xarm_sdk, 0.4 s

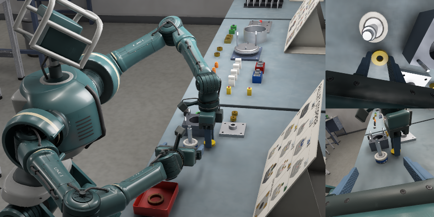R 405 34 64, -4 96 -29, 100 5 0, 105. L 460 160 18, 0 0 -100, -5 100 0, 37. Base. Camera 798 -1342 943, -28 84 -46, 96 28 -7
right.set_servo_cartesian([404.8, 33.6, 63.6, 179.2, -73.0, 93.4])
right.set_gripper_position(814)
left.set_servo_cartesian([460.4, 160.3, 18.1, -179.8, -0.1, -177.3])
left.set_gripper_position(284)
base.move(0.0, 0.0, 0.0)

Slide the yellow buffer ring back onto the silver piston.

right.set_servo_cartesian([404.6, 33.6, 63.8, 179.2, -73.0, 93.4])
left.set_servo_cartesian([461.4, 158.6, 58.1, -179.9, 0.0, -177.3])
left.set_gripper_position(0)
base.move(0.0, -0.1, 0.0)
